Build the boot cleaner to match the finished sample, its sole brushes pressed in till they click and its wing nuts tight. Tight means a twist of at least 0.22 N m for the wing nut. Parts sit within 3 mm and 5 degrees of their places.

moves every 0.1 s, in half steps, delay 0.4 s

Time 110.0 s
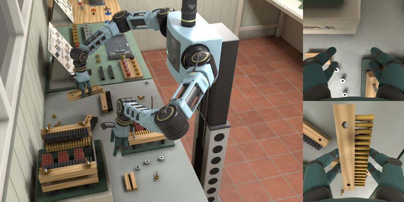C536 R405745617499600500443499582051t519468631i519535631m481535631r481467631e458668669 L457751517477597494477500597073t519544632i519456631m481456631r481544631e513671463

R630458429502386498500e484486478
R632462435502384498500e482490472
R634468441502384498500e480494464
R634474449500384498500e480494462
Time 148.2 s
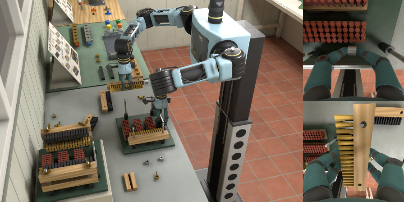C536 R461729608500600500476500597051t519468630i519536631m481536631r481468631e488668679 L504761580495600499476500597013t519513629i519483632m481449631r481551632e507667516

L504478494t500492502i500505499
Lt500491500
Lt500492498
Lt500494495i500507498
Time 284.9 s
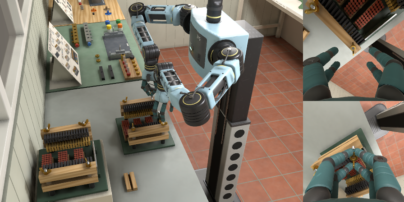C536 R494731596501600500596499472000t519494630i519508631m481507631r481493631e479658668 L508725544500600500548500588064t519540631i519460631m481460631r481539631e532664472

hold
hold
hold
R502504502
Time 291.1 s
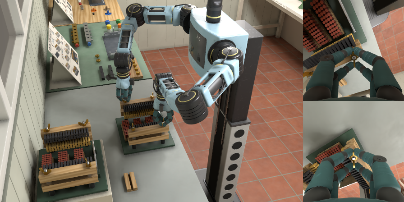C536 R461738589500600500526500596000t519493630i519507631m481508630r481494630e476656660 L507738544500600500597500475000t519506630i519492631m481496630r481510630e530663474

R504498500500638500500 L498498500498642500500
R504498500500638500500 L498498500500642500500
R504498500500640500500 L498498500500642502500
R504498500500640500500 L498498500500642502500e490476508
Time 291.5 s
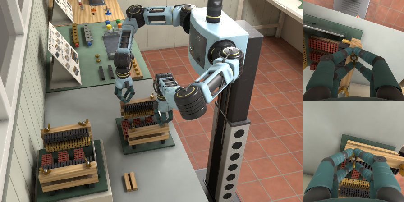C536 R461738589500600500593500538000t519493630i519507630m481508630r481494630e476658660 L508738544500600501538501407000t519506630i519492631m481496630r481509630e528659474

R504498500500640500500 L498498500500644502500
R504498500500638500500 L498498502498644502500
R504498500500632500500e500506498 L498498502500638502500
R506498498500606500500 L498498502500608502500
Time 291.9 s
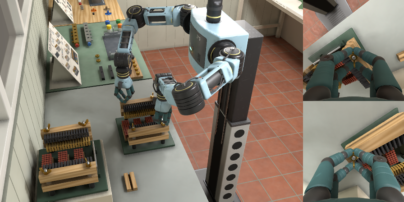C536 R461738589500600500591500459000t519493630i519507630m481508630r481494630e476659661 L508738544500600501457501410000t519506630i519492631m481496630r481509630e526655475

R508498494498574500500e512556504 L498498502500576502500
R508496490498548500500e540636506 L498498502500552502500
R506496494498540500500e568688496 L498498502500544502500
R504498498498540500500e582684478 L500498502500540502500t499480488
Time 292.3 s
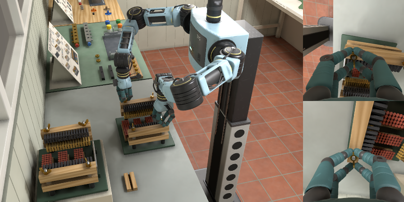C536 R461738589500600501533501406000t519493630i519507630m481508630r481494630e477661661 L508738544500600500404500471000t519505630i519492631m481496630r481509630e525651477

R504498500500542500500e584654460 L500498502500540502500
R504498500500542500500e578620450 L500498502500544500500e492486510
R506500502500530500500e556578458 L500498502500570500500
L500498502500602500500
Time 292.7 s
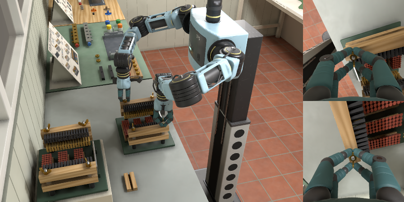C536 R461738589500600500497500400000t518492631i519506630m481506630r481492631e482678662 L508738544500600500401500510000t519505630i519491631m481495630r481509630e525649477

R506500502500506500500 L500498502500626502500
L500498504500632502500
L500498502500600502500
L502498502500556500500
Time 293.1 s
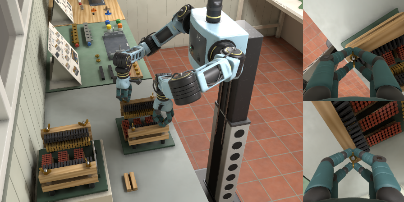C536 R461738589500600500474500403000t518492630i519506630m481506630r481493631e494700656 L508738544500600500407500538000t519505630i519492631m481495630r481509630e523647478

hold
hold
hold
hold
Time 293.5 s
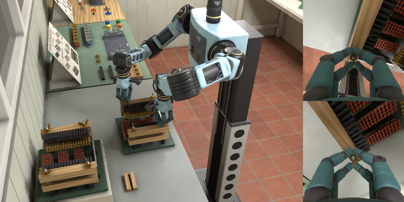C536 R461738589500600500471500404000t518493630i519506630m481506630r481493631e496701655 L507738544500600500454500589000t519505630i519492631m481495630r481509630e522645480

Rt500513494i500482490m500482490r500518490 L502496502t500489495i500520490m500517491r500482491
R504498500500494500500t500501499i500498499m500498499r500502499 L502496502500496500500t500499499i500502499m500502499r500498499
R504498500500482500500t500498500i500502500m500502500r500498500 L502496502500484500500t500502500i500498500m500498500r500502500
R504498500500462500500t500496500i500503500m500503500r500496500 L502498502500464500500t500504500i500496500m500496500r500504500
R504498500500424500500t500491500i500509500m500509500r500491500 L502498502500426500500t500510500i500492500m500491500r500509500e502506496
R502498502500388500500t500484500i500518499m500517500r500482499 L502498502500390500500t500519500i500485500m500482500r500515501
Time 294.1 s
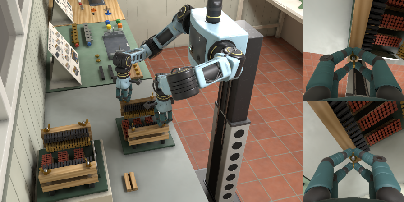C536 R461738589500600500471500404000t518492630i519506630m481507630r481493631e496701655 L507738544500600500462500592000t519505630i519491631m481495630r481509630e522644480

R502498502500364500500i500519499m500514500r500482499e466452524 L502498500500364500500t500516500m500481499r500512501
R502498502500354500500i500510500r500489500 L502498500500354500500t500508500m500488499
R502498502500352498500i500502500m500504500r500498500 L502498500500350502500m500497500r500503500
R502498502500350498500r500502500 L502500500500350500500i500499500
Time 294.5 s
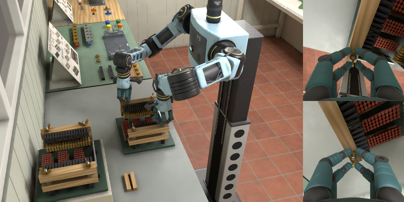C536 R461737589500600500490500400009t518487631i519512631m481511630r481487631e495700656 L507738544500600500445500583008t519511631i519487631m481488631r481513630e522645480

R502498500500350498500 L502500502500350500500m500502501e506522492
R502498500500350500500r500502500 L502500500500350500500
R502498500500350500500 L502500500500350500500m500501500
R502498502500350500500 L502500500500350500500
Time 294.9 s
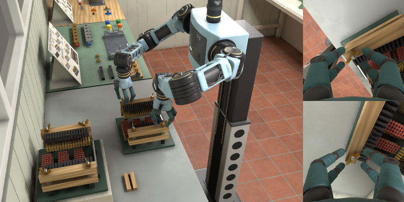C536 R461737589500600500566500425037t518474631i519527631m481524631r481472631e490693660 L507737544500600500401500517035t519526631i519475631m481472630r481525631e524648478

R502498502500350500500 L502500502502350500500e510524492
R500498502500350500500 L502500502500350500500
R502498500500350498500 L502500500500348500500
R502498500500350498500 L502498500500348500500
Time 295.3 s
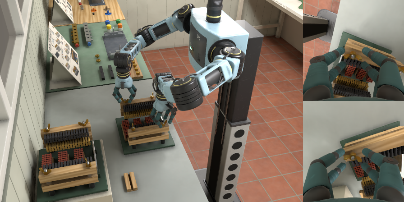C536 R461737589500600500600500503036t518474630i519526631m481525631r481474631e486687661 L507737544500600500424500435035t519526631i519474631m481474631r481525631e525652476

R502498500500350500500 L502498500500350502500e512524492
R502498500498350500500 L504500500500350502500
R502498502498350500500 L504500500502350500500e510520498
R502498502500350500500 L502500502502350500500
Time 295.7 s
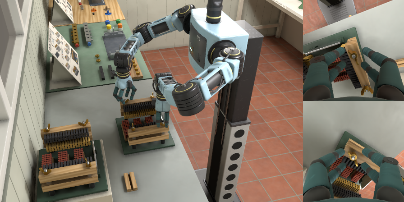C536 R461737589500600501561500579036t518474630i519526631m481525631r481475631e484683662 L507737544500600500502500400035t519526631i519474631m481474631r481525631e527657475

R502498502500350500500 L502500502502350500500
R502500500500350500500 L502498500500350500500
R502500500500350498500 L502500500500350500500e510522498
R502498500500350498500 L502500500500350500500
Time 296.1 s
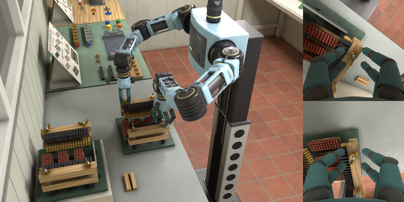C536 R461737589500600500478500597036t518474630i519526631m481525631r481475631e482678663 L507737544500600500579500438035t519526631i519474631m481474631r481525631e529661474

R502498500500350500500 L502500500500350502500
R502498502500350500500 L502498500500350502500e510520498
R502498502500350500500 L504498500500350500500
R502498502500354500500 L502500502500356500500
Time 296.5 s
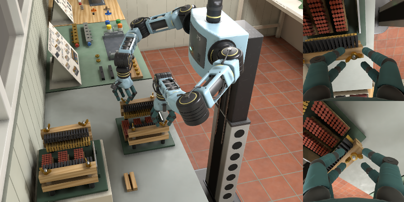C536 R461737589500600500411500545036t518474630i519526631m481525631r481475631e481675663 L507737544500600500598500521035t519526631i519474631m481474631r481525631e531665474

R502500500500382498500 L502500502500384500500
R502500500500416498500 L502500502500416500500
R500500500500440500500 L502498504500440502500e528560506
R502498502500450500500 L502498504500452502500e560618522
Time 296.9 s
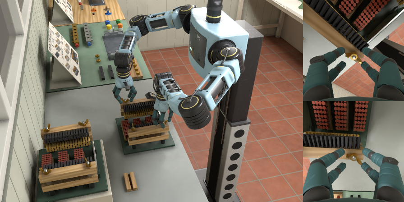C536 R461737589500600500409500459036t518474630i519526631m481525631r481475631e480672663 L507737544500600500546500589035t519526631i519474631m481474631r481525631e533669473

R502498502500454500500 L502500502500454502500e584654544
R504498500500454500500e494482494 L504502496500452500500e594654562
R502498500500464500500e490472492 L506504494498460500500e576616560
R502498500500478500500
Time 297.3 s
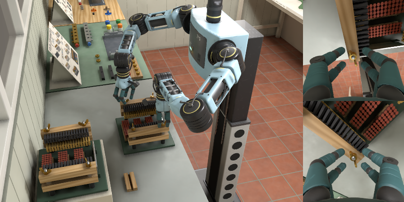C536 R461737589500600500446500416036t518474630i519526631m481525631r481475631e479670663 L507737545500600500489500599035t519526631i519474631m481474631r481525631e535674474

L502502498498490500500
hold
hold
hold
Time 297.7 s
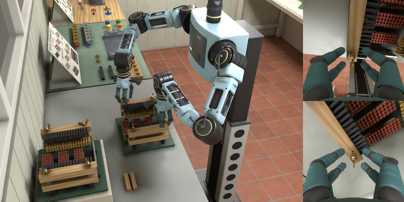C536 R461737589500600500471500404036t518474630i519526631m481525631r481475631e478667662 L507737545500600501464499593035t519526631i519474631m481474631r481525631e548698482

R502500502500502500500t500504500i500496500m500496500r500504500 L504500500500498502500t500496501i500506500m500505500r500495500e506508506
R502500502500504500500 L504500500500496502500e510512510
Ri500496500r500504500 L504500500500494500500t500495500i500506500m500505500r500495500e510514512
R502500500500500500500t500504500i500496500m500496500r500504500 Lt500494500i500506500m500505500r500495500e506510510
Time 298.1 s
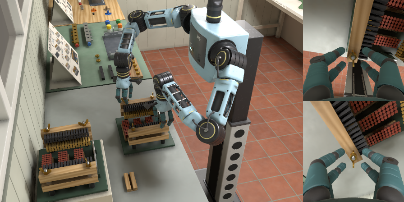C536 R461737589500600500474500403036t518474630i519526631m481525631r481475631e478666662 L507737544500600500459500591035t519526631i519474631m481474631r481525631e551701484

Ri500496501m500496501r500504501 Lt500494500i500506500m500505500r500495500
Rt500504501i500496501m500496501r500504501 Lt500494500i500506500m500505500r500495500
Rt500504500i500496500m500496500r500505500 Lt500494500i500506500m500505500r500495500
Rt500504501i500495500m500495500r500506500 Lt500494500i500506500m500505500r500495500
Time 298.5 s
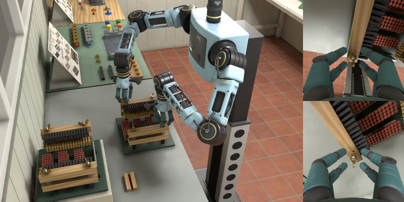C536 R461737589500600500473500404028t518478630i519522631m481522631r481478631e478666662 L507737544500600501458499591026t519522631i519480631m481479631r481521631e552702485

Rt500505500i500494500m500494500r500506500 Lt500494500i500506500m500505500r500495500
R502500500500508502500t500505500i500495500m500495500r500505500 L502500502500506502500t500494500i500506500m500505500r500495500
R502500500500546502500t500506500i500495500m500495500r500506500 L502500502500546502500t500494500i500501500m500505500r500495500
R502500502500592500500t500505500i500495500m500495500r500506500 L502500502500592500500m500505500r500495500
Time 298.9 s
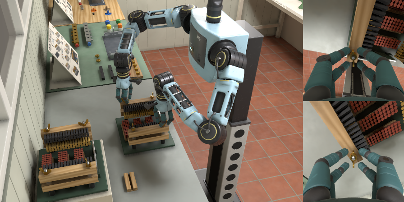C536 R461737589501600500473500404019t518482631i519518631m481517631r481483631e478666662 L507738544500600500457500590011t519514631i519487631m481484631r481515631e552703486

R502500502500624500500t500503500i500495500m500495500r500506500 L502500500498626500500t500500499i500501499m500505500r500499500
R502500502500638500500t500500499i500495500m500499500 L502500500498640500500t500495498i500510496m500506498r500493497
R502500500500642500500t500502499i500498499m500497499r500502499 L502500498500642500500t500486493i500524488m500517490r500480489e474460472
R502500500500644500500t500511495i500487493m500484492r500514492 L502500500500644500500t500479488i500533480m500527482r500469480
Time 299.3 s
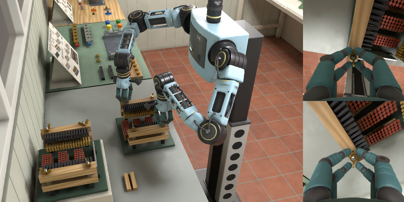C536 R461738589500600500467500406007t518489631i519512631m481512631r481489631e478666662 L507737544499600501463499593001t519507632i519490632m481490631r481510631e552703485

R502500502500644502500t500519490i500477485m500471483r500525484 L502500500500644500500t500477486i500535476m500530479r500466477
R502500502500644502500t500523487i500470479m500465476r500531478 L500500500500644500500m500529480
R502498502500644502500m500466477 L500498500500644500500
R502498502500644500500t500521488 L500498500500644500500i500534477
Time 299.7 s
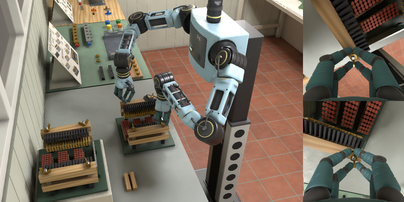C536 R461738589500600500411500454002t518489631i519508631m481511632r481494632e479668662 L508738544499600500538501593000t519505631i519490632m481493631r481509631e548697481

R502498502500644500500 L500498500500644500500
R504498502500644500500 L500500500498644500500e478464488
R504498502500644502500 L500500500498644500500
R504498502500642502500 L500498500498644500500
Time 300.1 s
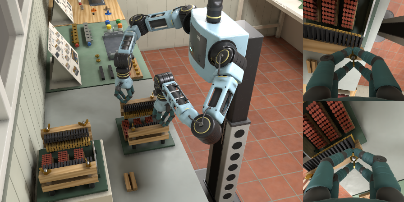C536 R461738589500600500407500536000t518493630i519506630m481509631r481495630e479671662 L508738544499600500594501533000t519505631i519491631m481494630r481508631e545692478

R504498502500642502500 L500498500500644500500
R504498502500644500500 L500500502500644500500
R506498502500644500500 L500500502500644500500
R506498502500644500500 L500498502498644502500
